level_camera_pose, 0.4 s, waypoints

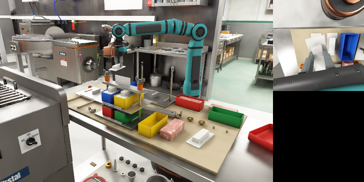R -119 298 1336, 0 100 1, 90 1 -44, 27. Base. Camera 465, 0 34 94, 100 -1 0
R470574584500600501590501456027 B500500500

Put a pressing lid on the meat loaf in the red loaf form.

R494549566500600501599500486000
